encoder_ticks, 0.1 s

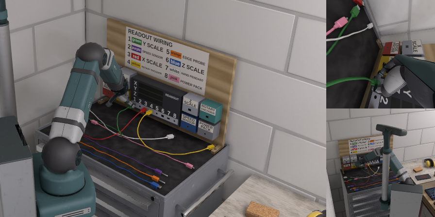R joints -52 45 88 -2 -54, 509 543 74, 61 -1 -79, -4 100 -5, 5, tips 13 23 124, 20 46 119, 5 40 64. Torso joints 732. Base. Camera -255 -1235 1118, 41 78 -48, 90 -43 6
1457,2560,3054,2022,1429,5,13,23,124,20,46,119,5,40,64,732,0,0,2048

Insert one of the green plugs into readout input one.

1459,2566,3045,2025,1428,0,13,27,124,20,43,118,5,40,64,732,0,0,2048
